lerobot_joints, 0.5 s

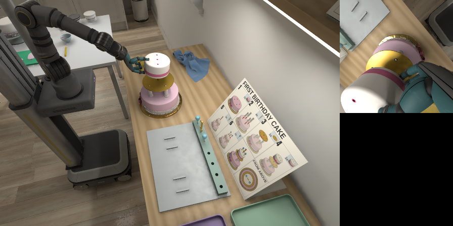R joints 58 -7 34 120 36 34 129, 501 -123 272, 97 4 -23, -23 -3 -97, 38, tips 13 8 105, 13 79 106, 5 38 53. Torso joints 530. Base. Camera 473 -936 882, 10 63 -77, 98 -21 -4
{"j1.pos": 58.1, "j2.pos": -7.2, "j3.pos": 33.9, "j4.pos": 120.0, "j5.pos": 36.4, "j6.pos": 33.9, "j7.pos": 129.0, "grip.pos": 47, "thumb_x.pos": 13.0, "thumb_y.pos": 8.1, "thumb_z.pos": 104.8, "index_x.pos": 12.9, "index_y.pos": 79.2, "index_z.pos": 105.5, "middle_x.pos": 5.3, "middle_y.pos": 37.6, "middle_z.pos": 52.9, "t1.pos": 529.6, "forward.pos": 0.0, "left.pos": 0.0, "turn_left.pos": 0.0}

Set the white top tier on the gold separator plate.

{"j1.pos": 58.3, "j2.pos": -7.9, "j3.pos": 39.1, "j4.pos": 125.7, "j5.pos": 32.5, "j6.pos": 22.6, "j7.pos": 141.7, "grip.pos": 28, "thumb_x.pos": 16.6, "thumb_y.pos": 48.1, "thumb_z.pos": 92.4, "index_x.pos": 15.5, "index_y.pos": 37.7, "index_z.pos": 99.8, "middle_x.pos": 5.2, "middle_y.pos": 37.7, "middle_z.pos": 52.8, "t1.pos": 529.8, "forward.pos": 0.0, "left.pos": 0.0, "turn_left.pos": 0.0}
